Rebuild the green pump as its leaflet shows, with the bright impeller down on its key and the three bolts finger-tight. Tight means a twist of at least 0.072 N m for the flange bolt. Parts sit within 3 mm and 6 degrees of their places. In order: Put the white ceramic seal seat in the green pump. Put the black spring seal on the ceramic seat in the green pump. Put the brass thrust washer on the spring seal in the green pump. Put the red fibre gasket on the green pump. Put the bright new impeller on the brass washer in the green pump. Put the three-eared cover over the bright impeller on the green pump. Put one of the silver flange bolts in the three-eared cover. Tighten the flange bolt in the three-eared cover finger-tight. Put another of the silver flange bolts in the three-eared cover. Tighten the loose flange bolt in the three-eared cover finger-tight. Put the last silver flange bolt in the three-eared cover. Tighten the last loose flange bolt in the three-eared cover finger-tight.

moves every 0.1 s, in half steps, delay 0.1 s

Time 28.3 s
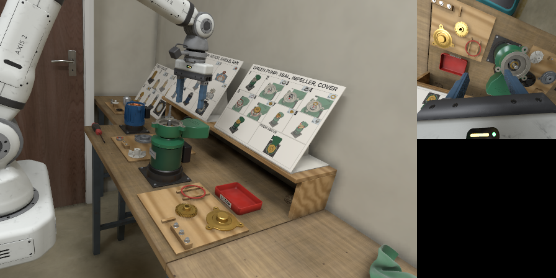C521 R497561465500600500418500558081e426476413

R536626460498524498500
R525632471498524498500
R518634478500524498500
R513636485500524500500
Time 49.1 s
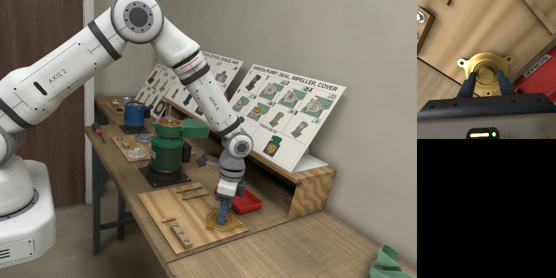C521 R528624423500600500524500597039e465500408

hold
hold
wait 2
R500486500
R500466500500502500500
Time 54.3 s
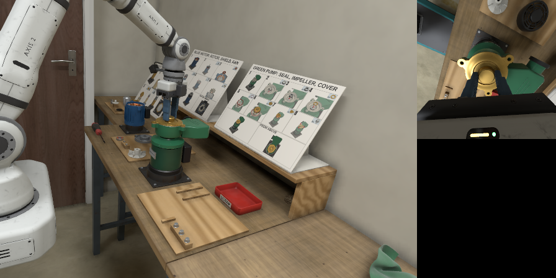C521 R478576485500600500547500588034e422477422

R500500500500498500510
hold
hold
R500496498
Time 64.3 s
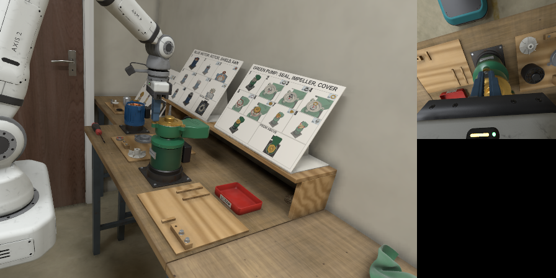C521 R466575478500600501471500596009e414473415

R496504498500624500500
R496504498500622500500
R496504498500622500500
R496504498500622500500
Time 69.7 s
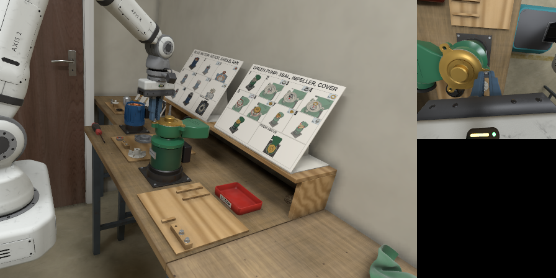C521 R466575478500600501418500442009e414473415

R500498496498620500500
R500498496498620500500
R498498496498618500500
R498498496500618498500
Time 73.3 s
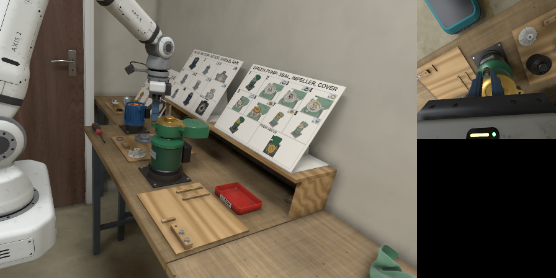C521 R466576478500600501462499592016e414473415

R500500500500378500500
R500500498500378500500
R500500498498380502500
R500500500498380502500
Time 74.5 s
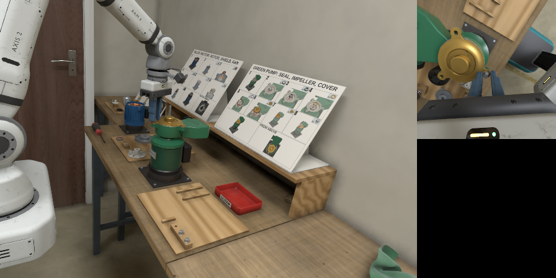C521 R466576478500600500466499406016e414473415

R500500500500434500484
R500500500500462500500
R500500500500480500500
R500500498
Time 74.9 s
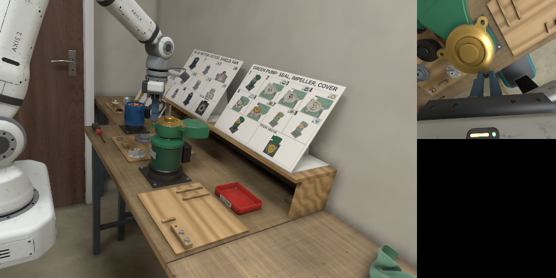C521 R466576478500600500509500400009e414473415

hold
hold
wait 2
R500500498500540500500
R500500498500580500500
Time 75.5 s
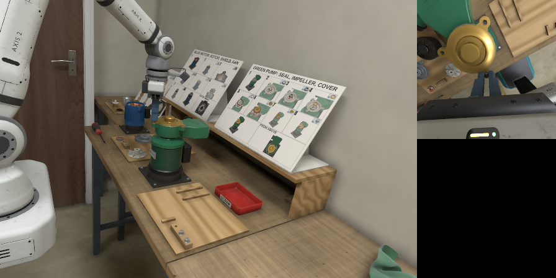C521 R466576478500600500509500400009e414473415

R500500498500608500500
R500500498500616498500
R500500496500622498500
R500500496500624498500
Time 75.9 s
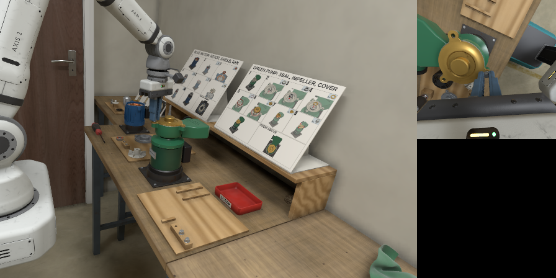C521 R466576478500600500440500420009e414473415

R500500496500624500500
R500500496500624500500
R498500496498624500500
R498500496498622500500
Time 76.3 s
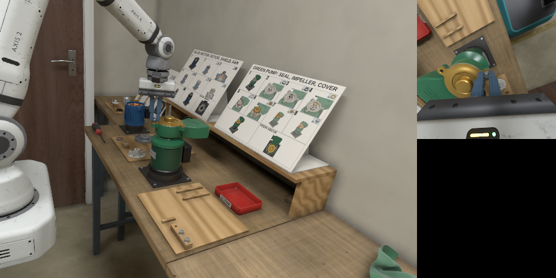C521 R466576478500600500400500502009e414473415

R498500496500622500500
R498500496500624500500
R498500496500624500500
R498500496500624500500
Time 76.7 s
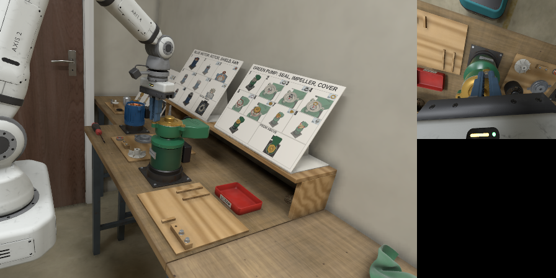C521 R466576478500600501434500575009e414473415

R498500496500624500500
R498498496500624500500
R498498498500622500500
R498498498500622500500
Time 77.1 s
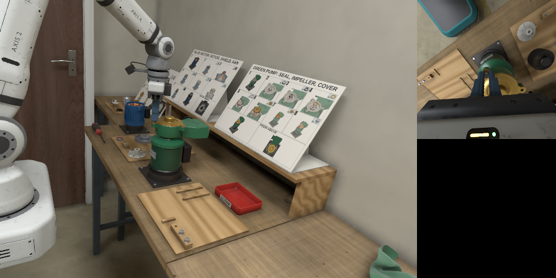C521 R466576478500600501512499599009e414473415

R498498498500624500500
R498498498500624500500
R498498498500624500500
R498498498500622500500
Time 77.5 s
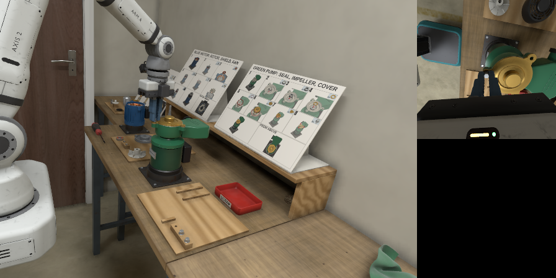C521 R466576478500600500575500566009e414473415

R498498498500622498500
R498498498500618498500
R498498498500600498500
R498498498500576500500
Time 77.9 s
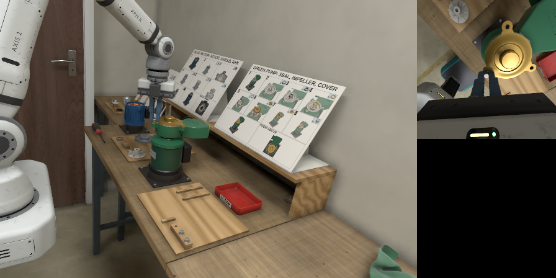C521 R466576478500600500599500490009e414473415

R498498498500548500500
R498498498500528500514
R498498498500504500507
R500498498500482500500
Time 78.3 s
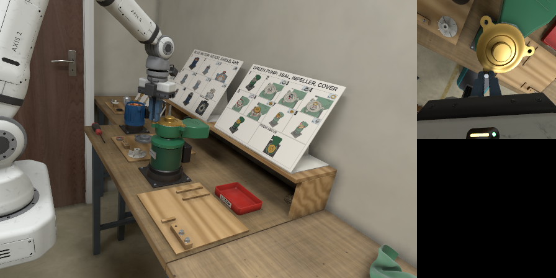C521 R466576478500600500592500460009e414473415

R500498498500450500500
R500500500500422500500
R500500500500398502500
R500500500500386502500
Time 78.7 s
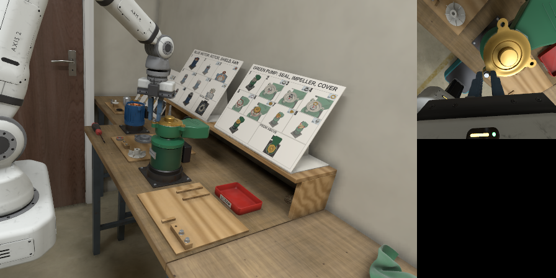C521 R466576478501600500600499499016e413473415

R500500500500380502500
R500500500500380500500
R498500500500380500500
R500500500500380500500
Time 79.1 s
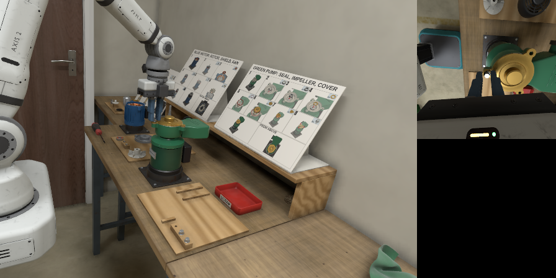C521 R466576478500600501569499572016e414473415

R500500500500378502500
R500500500498378502500
R500500500498380500500
R500500500500380500500
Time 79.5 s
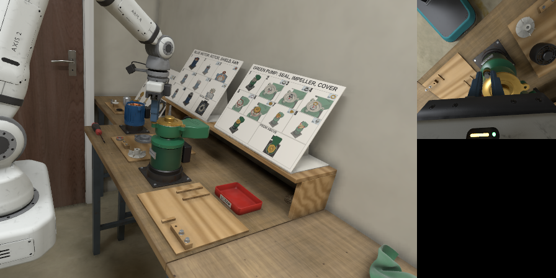C521 R466576478500600500492500600016e414473415

R500500500500380502500
R500500500500378502500
R500500500500378502500
R500500500500380500500
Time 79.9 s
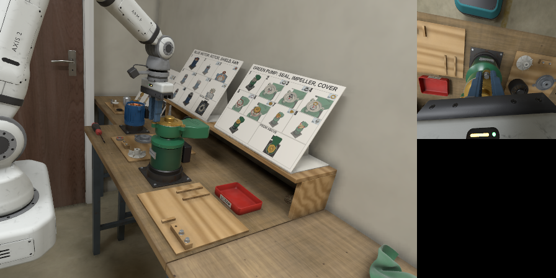C521 R466576478499600500415499552016e414473415

R500498500500380500500
R500500500500380500500
R500500500500378502500
R500500498500378502500
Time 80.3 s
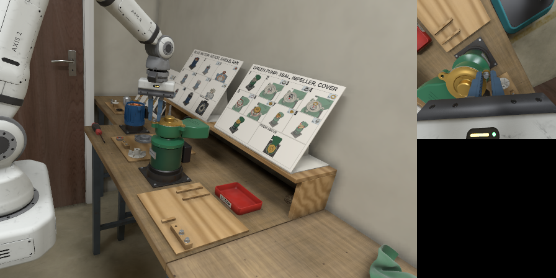C521 R466576478500600500402500482016e414473415

R500500500500380500500
R500500500500380500500
R500500500500380500500
R500500500500384502500
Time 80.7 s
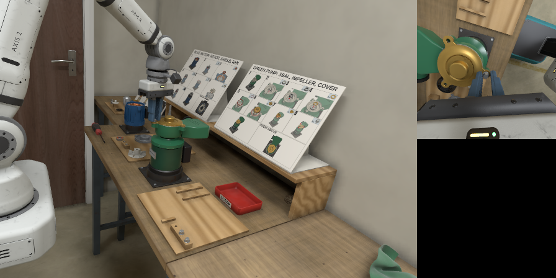C521 R466576478500600500448500415016e414473415

R500500500500406500500
R500498500500434500484
R500500500500462500500
R500500500500480500500
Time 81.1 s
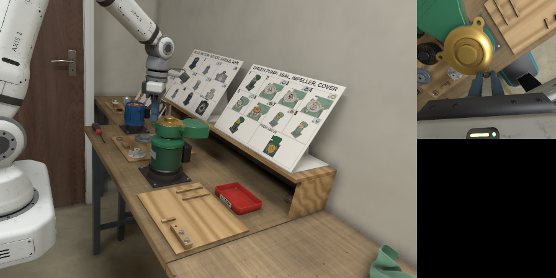C521 R466576478500600500506500400016e414473415

R500500500500492500500
hold
hold
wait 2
R500500498500538500500
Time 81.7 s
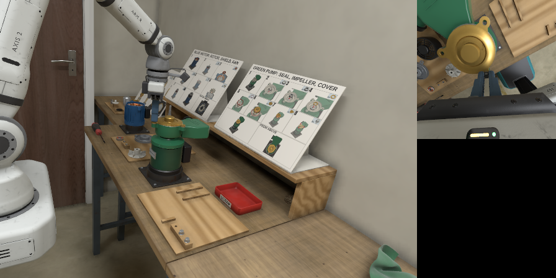C521 R466576478500600500510500400009e414473415

R500500498500580500500
R500500498500608500500
R500500498500616500500
R500500498498620498500
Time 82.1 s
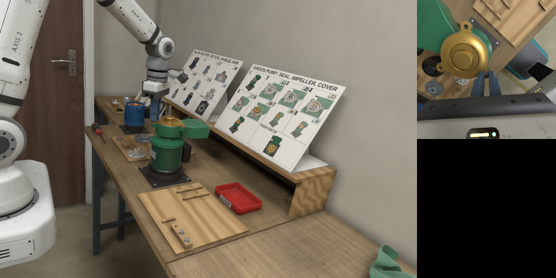C521 R466576478500600500458500409009e414473415

R500500496498622498500
R498498496500624500500
R498498496500624500500
R498498496500622500500
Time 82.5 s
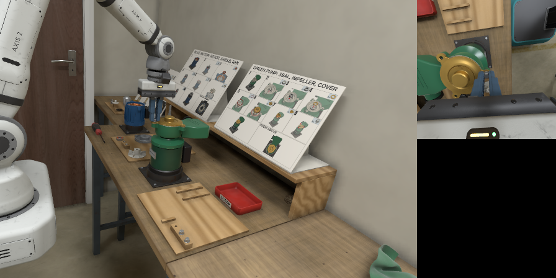C521 R466576478500600500408500461009e414473415

R498498496498622500500
R498498496498624500500
R498498496498624500500
R498498496500622500500
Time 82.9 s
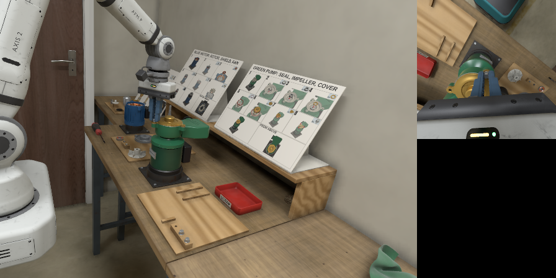C521 R466576478500600500409500542009e414473415

R498498496500622500500
R498498498500622498500
R498498498498622500500
R498498498500622500500
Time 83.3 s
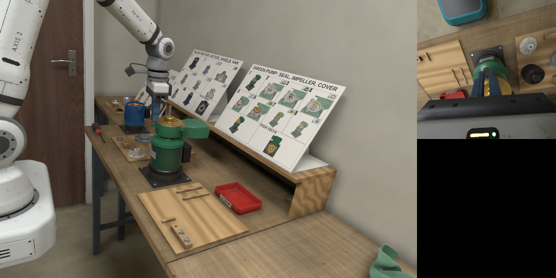C521 R466576478500600501481500598009e414473415

R498498498500624500500
R498498498500624498500
R498498498500622500500
R498498498500622500500
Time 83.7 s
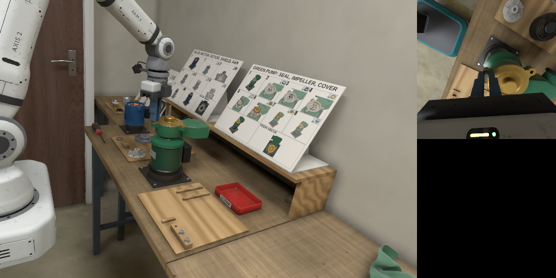C521 R466576478500600500552500585009e414473415

R498498498500622500500
R498498498500622498500
R498498498500618498500
R498498498500598498500
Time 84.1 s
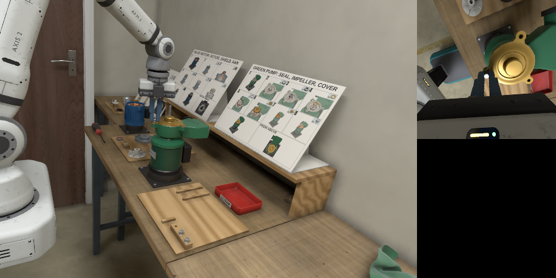C521 R466576478500600500600500509009e414473415

R498498498500574500500
R498498498500550500500
R498498498500530500514
R498498498500506500507
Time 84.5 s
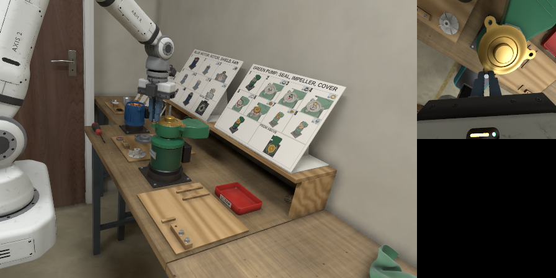C521 R466576478500600500594500465009e414473415

R498498498500482500500
R500498500500450500500
R500500500500420500500
R500500500500398502500
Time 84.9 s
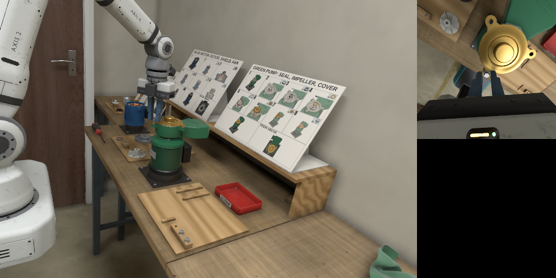C521 R466576478501600500598500482016e414473415

R500500500498386502500
R500500500498382500500
R500500500500380500500
R500498500500378502500
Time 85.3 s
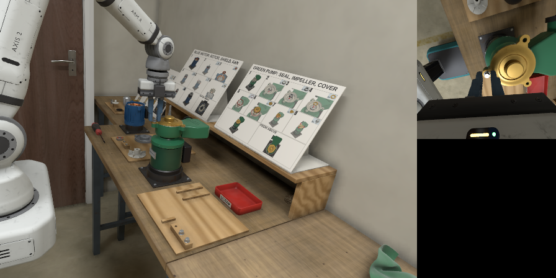C521 R466576478500600500588500548016e414473415

R500498500500378502500
R500500500500380502500
R500500498500380502500
R500500498500380502500
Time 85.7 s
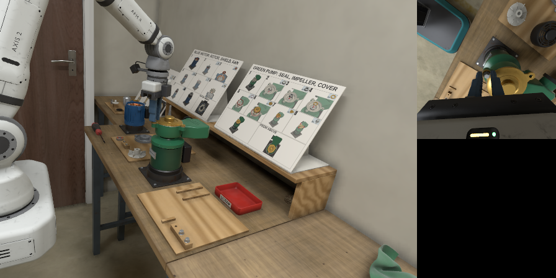C521 R466576478500600500523500597016e414473415

R500500500500378500500
R500500500500378500500
R500498500500380500500
R500500500500380502500
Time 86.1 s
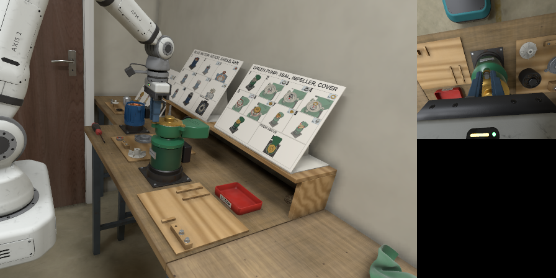C521 R466576478500600500443500582016e414473415

R500500500500380502500
R500500500500378500500
R500498500500378500500
R500500500500380500500
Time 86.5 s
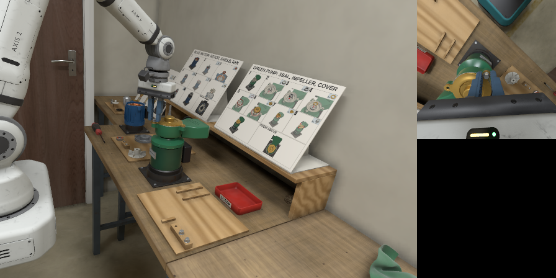C521 R466576478500600500401499513016e414473415

R500500500498380500500
R500500500500380500500
R500498500500378502500
R500500500500378502500
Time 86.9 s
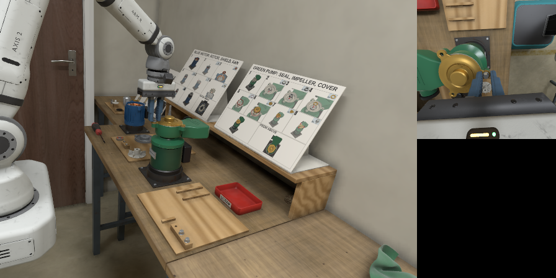C521 R466576478500600500424500435016e414473415

R500500500500384500500
R500500500500406500500
R500498500500434500484
R500500500500462500500
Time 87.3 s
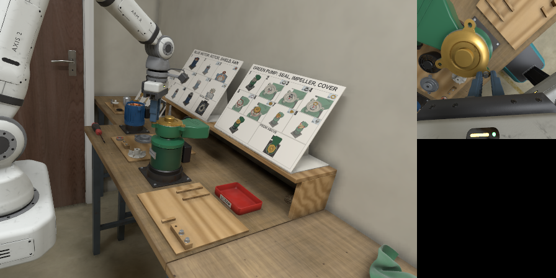C521 R466576478500600500491500400016e414473415

R500500500500480500500
hold
hold
hold
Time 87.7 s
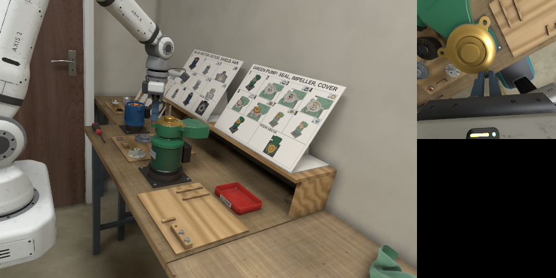C521 R466576478500600500510500401009e414473415

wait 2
R500500498500536500500
R500500498500572500500
R500500498500600500500
R500500498500612500500
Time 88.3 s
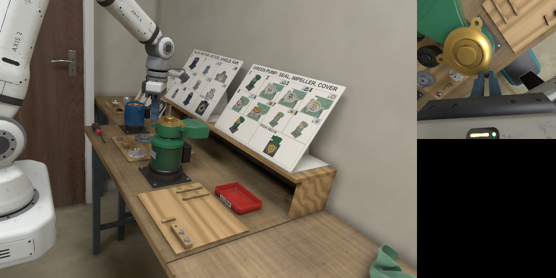C521 R466576478500600500480500402009e414473415

R500500498500618498500
R500500496498618498500
R498500496498616500500
R498500496500616500500
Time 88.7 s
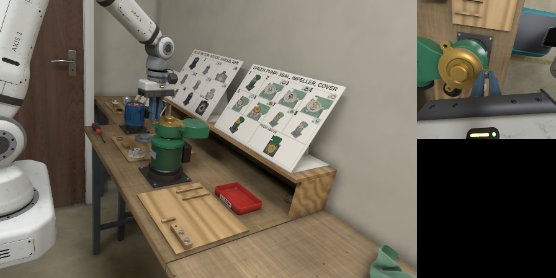C521 R466576478500600500422500438009e414473415

R498500496500618500500
R498500496500618500500
R498500496498618500500
R498500496498618500500
